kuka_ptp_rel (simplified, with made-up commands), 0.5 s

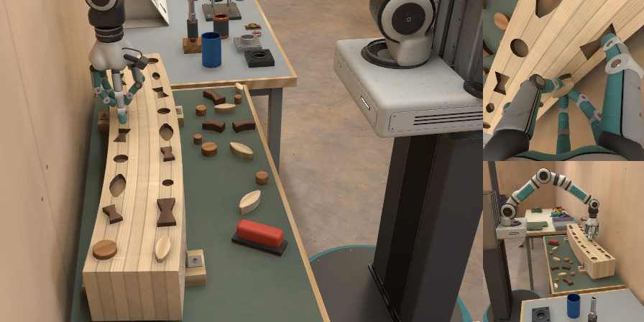R joints 8 42 82 0 56 4, 675 -89 190, -1 0 -100, 98 -21 -1, 15, tips 0 -17 146, 89 -29 145, 9 12 146, -9 13 145, -100 -32 140. Torso joints 695. Base. Camera 580 1144 826, -13 -82 -56, -99 15 0

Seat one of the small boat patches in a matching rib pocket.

PTP_REL {A1 0.15, A2 0.58, A3 -0.25, A4 0.23, A5 -0.33, A6 -0.44}
GRIP(0.0)
SET_middle({middle_x 1.2, middle_y -0.1, middle_z 0.0})
SET_ring({ring_x -1.1, ring_y 0.0, ring_z 0.6})
